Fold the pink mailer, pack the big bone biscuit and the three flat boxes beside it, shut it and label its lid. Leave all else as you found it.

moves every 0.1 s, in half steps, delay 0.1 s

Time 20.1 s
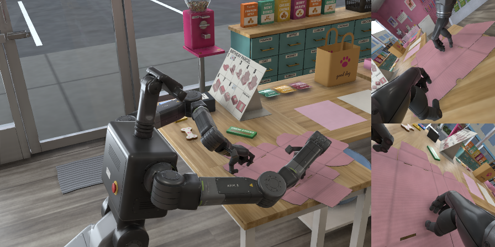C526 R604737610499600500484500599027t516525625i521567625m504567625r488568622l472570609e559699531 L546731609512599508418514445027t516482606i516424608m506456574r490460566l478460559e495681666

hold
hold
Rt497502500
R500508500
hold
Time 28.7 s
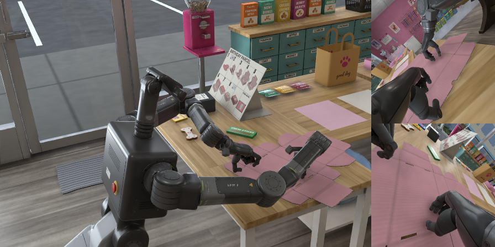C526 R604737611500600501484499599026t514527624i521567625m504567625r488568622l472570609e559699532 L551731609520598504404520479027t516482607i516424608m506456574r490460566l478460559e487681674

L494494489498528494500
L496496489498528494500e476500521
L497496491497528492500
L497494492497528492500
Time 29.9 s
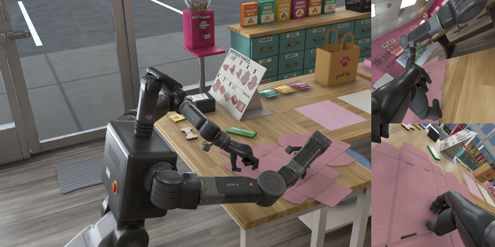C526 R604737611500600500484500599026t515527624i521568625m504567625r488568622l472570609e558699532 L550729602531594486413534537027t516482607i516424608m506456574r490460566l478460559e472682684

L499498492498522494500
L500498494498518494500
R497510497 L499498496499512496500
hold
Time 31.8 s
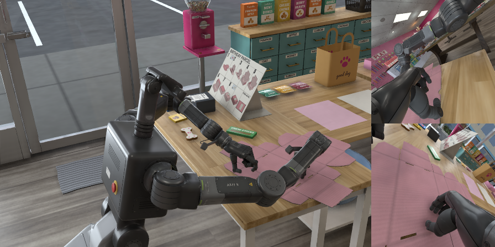C526 R604737611500600500484500599027t516526624i521568625m504567625r488568622l472570609e558699532 L550729600532593480422538550026t524479609i516420609m506457578r490460567l478460560e470681686

Lt540440476i509447490m498402529r493425548l487458544
Rt503498501 Lt510438467i508463483m500401495r493395514l479424524
Lt490455473i506485490l483430500
Lt489476483i503494494m501489492r500472486l492463488
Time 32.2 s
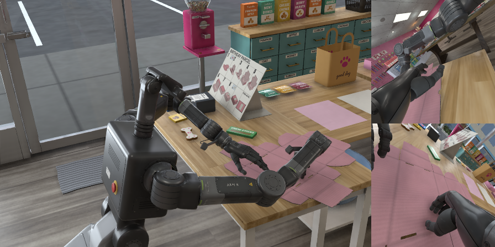C526 R604737611500600500484500599026t516526624i521568625m504567625r488568622l472570609e558699532 L550729600532593480422538550038t571413584i524362602m504357612r483375614l462406604e470681686

Lt494495497i498508508m500508506r500497497l499491493
Lt496514510i491537524m499546520r501525514l500504503
Lt487529515i490570528m500586500r503571509l506534512
Lt475541509i495580515m502591464r506594474l515568496
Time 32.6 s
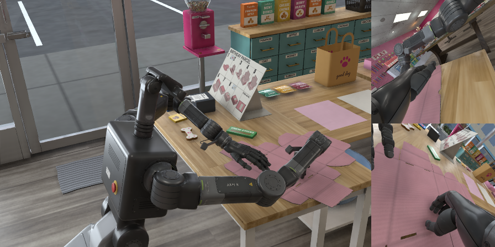C526 R604737611500600500484500599026t516526624i521568625m504567625r488568622l472570609e558699532 L550729600532593480422538550012t559406582i520380617m504379622r484374613l459388595e470681686

Rt502498501 Lt466541497m502558454r506570453l517568467
Lt474531493i501525497r503528456l508541457
Lt486516494i500506499r501504481l504510472
Lt495506498i500503499m500501494r500501493l503500490
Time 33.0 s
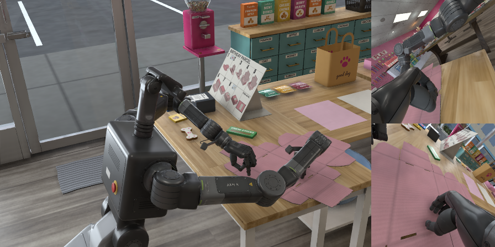C526 R604737611500600500484500599026t515526625i521568625m504567625r488568622l472570609e558699532 L550729601532593480422538550000t525451583i517447626m506456580r490460572l476462566e470681686

R497510497 Lt497503498i500502500m500500495r500500495l501500496
R497512497t502498500 Lt498502499i501504499
R497516497
hold
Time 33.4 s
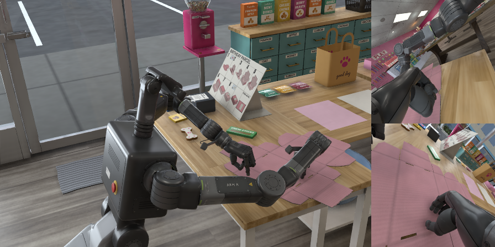C526 R604737611500600500484500599026t515526624i521568625m504567625r488568622l472570609e558699532 L550729600532593480422538550000t521455581i517451625m506456575r490460566l477462560e470681686

R499518496
hold
hold
L498510501
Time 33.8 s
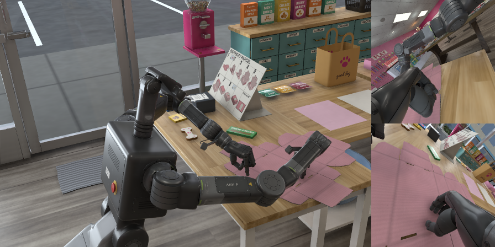C526 R604737611500600500484500599027t515526624i521568625m504567625r488568622l472570609e558699532 L550729600532593480422538550000t521456580i518452625m506456575r490460566l477462559e470681686

R499520496 L497520503
Rt502499501 L495524504
L495522504
Ri500500501 L494524502
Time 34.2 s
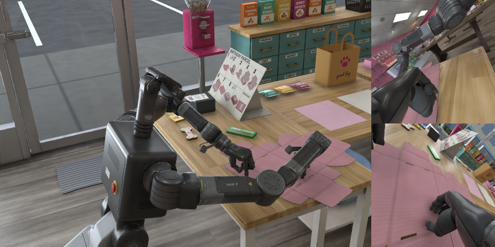C526 R604737611500600500484500599027t515526624i521568625m504567625r488568622l472570609e558699532 L549733601532593480422538550000t521456580i518452625m506456575r490460566l477462559e470684686

L496522501
L498514501
Rt502500501
R498520494
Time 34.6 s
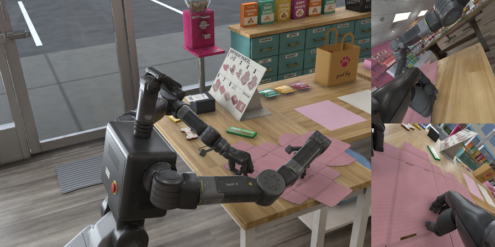C526 R604737611500600500484500599027t515525625i521567625m504567625r488568622l472570609e558699533 L549737602532593480422538550000t521456580i518452625m506456575r490460566l477462559e469688686

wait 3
Rt501500500
L502498499
Le506490500
Ri501500500
hold
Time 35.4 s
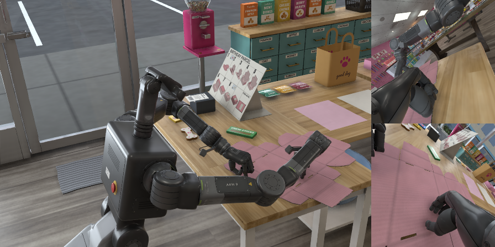C526 R604737611500600500484500599027t515526625i521567626m504567625r488568622l472570609e559699532 L549737602532593480422538550000t521456580i518452625m506456575r490460566l477462559e469687686

hold
Ri500500499
hold
L499502498
Rt501500500i500500501 L499506498
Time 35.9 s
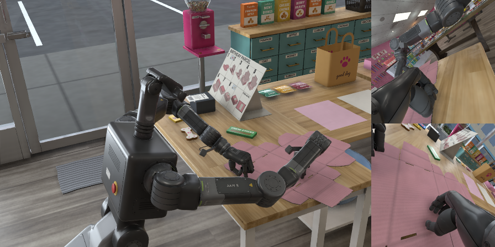C526 R604737611500600500484500599026t515526624i521567625m504567625r488568622l472570609e559700532 L549737602532593480422538550000t521456580i518452625m506456575r490460566l477462559e469686686

Rt501500500 L499506498
L499504498
L497504499
L498506501
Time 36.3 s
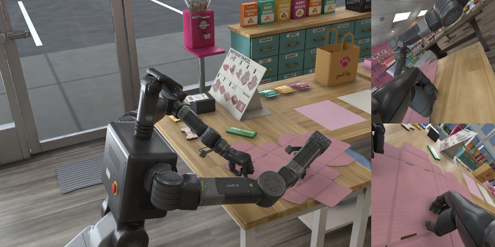C526 R604737611500600500484500599026t515526624i521567625m504567625r488568622l472570609e559700532 L549738602532593480422538550000t521456580i518452625m506456575r490460566l477462559e469688686

L500506500
Rt501501500i500501500 L502506499
L500498500
hold
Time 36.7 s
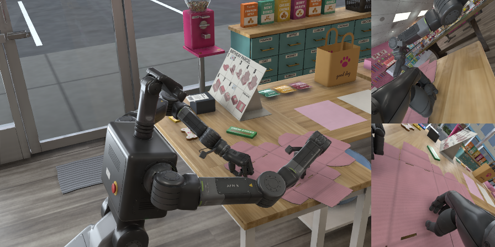C526 R604737611500600501484499599026t515526624i521567625m504567625r488568622l472570609e559700532 L549739602532592479422538550000t521456580i518453624m506456575r490460566l477462559e469689686

L499500498i499500500
Ri499501500 L499500498
hold
hold
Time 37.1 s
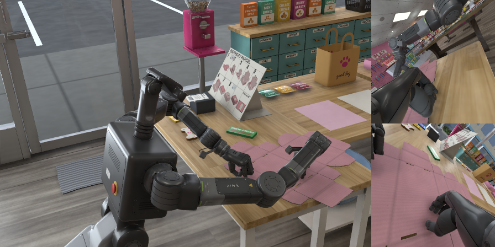C526 R604737611500600501484500599026t515526624i521567625m504567625r488568622l472570609e559700532 L549739602532593480422538550000t521456580i517452625m506456575r490460566l477462559e469689686

L504500501
Rt501501501 L508498504501500502500
L508498506
Ri500501501 L508500506
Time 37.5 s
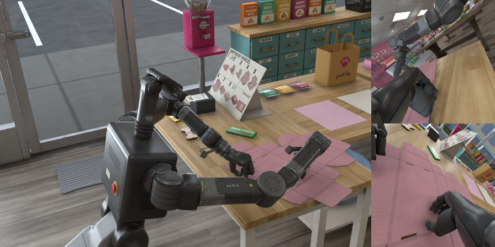C526 R604737611500600500484500599026t515526624i520567625m504567625r488568622l472570609e559700532 L550739602531593480422537550000t521456580i517452625m506456575r490460566l477462559e469688686

L506500506
Ri501500500 L504498505
L504500505
L506500504
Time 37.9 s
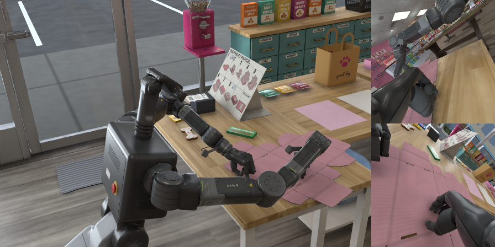C526 R604737611500600500484500599026t515527625i521567626m504567625r488568622l472570609e559700532 L550739603531593480422537550000t521456580i517452624m506456575r490460566l477462559e470687686

Li500499500
hold
Rt501499500
hold
hold
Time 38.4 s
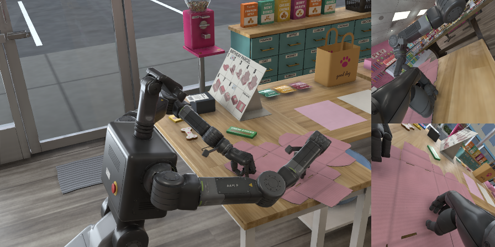C526 R604737611500600500484500599026t515527624i521567625m504567625r488568622l472570609e559700532 L551739603531593480422537550000t521456580i518455624m506456575r490460566l477462559e470687686

L501498504
L502498506
L504498505i499496501
Rt501499500 L503496503
L503494501
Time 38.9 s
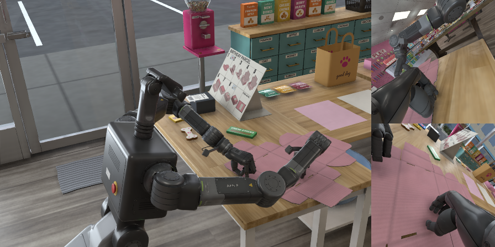C526 R604737611500600500484500599026t515527624i521567625m504567625r488568622l472570609e559700532 L551739604531593480422537550000t521456580i518455623m506456575r490460566l477462559e470686686

L503492501
Rt501499501i499500501 L503490501i499495502
L503488501
L504488501i499494502
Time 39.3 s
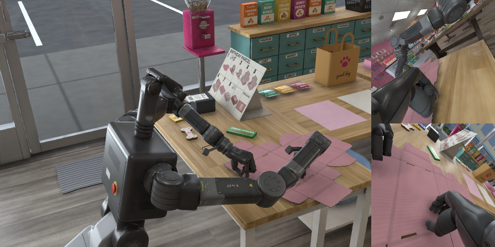C526 R604737611500600501484499599026t515526624i521567625m504567625r488568622l472570609e559700532 L551738604531593480421537550000t521456580i518455624m506456575r490460566l477462559e470685686

L505488502i498493502
Ri500501500 L505486502i498492502
L503484501i499498501
L500484500i500501500
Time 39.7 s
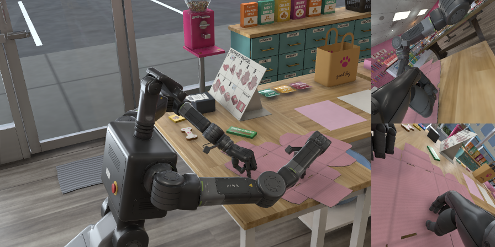C526 R604737611500600501484499599026t515526624i520567626m504567625r488568622l472570609e559700532 L552735605531593480422537550000t521456580i517450625m506456575r490460566l477462559e470683686

L500486500
Rt501498501i501501500 L502490499i500502499
hold
hold
